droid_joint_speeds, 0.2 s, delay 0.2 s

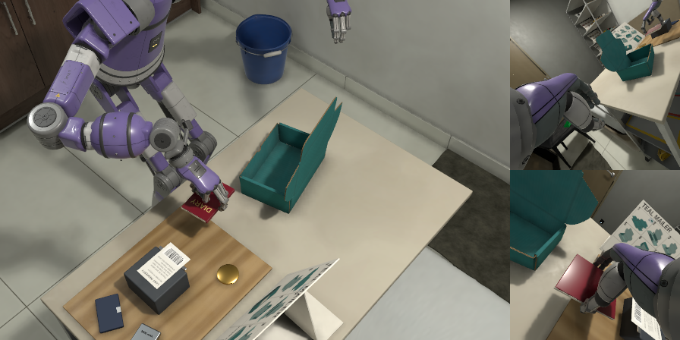R joints 72 73 -51 114 54 -60 41, 513 -321 925, 1 0 -100, 100 3 1, 80, tips 15 -2 125, 23 93 125, 6 93 125, -10 43 56. L joints 25 52 26 99 96 -75 -47, 465 384 969, 27 -26 -93, -69 62 -37, 31, tips 15 -24 125, 24 -70 125, 6 -70 125, -10 -40 66. Torso joints 425. Base. Camera 1220 -1008 2246, -39 49 -78, 80 60 -3

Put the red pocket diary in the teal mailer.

[0.31, -0.65, -0.23, -0.29, -0.20, -0.25, 0.00, 0.33, 0.000, 0.000, 0.000, 0.000, 0.000, 0.000, 0.000, 0.000, 0.000, 0.000, 0.000, 0.000, -0.01, -0.01, 0.00, 0.00, -0.01, 0.00, -0.01, 0.68, 0.000, 0.000, 0.000, 0.000, 0.000, 0.000, 0.000, 0.000, 0.000, 0.000, 0.000, 0.000, 0.004, 0.000, 0.000, 0.00]
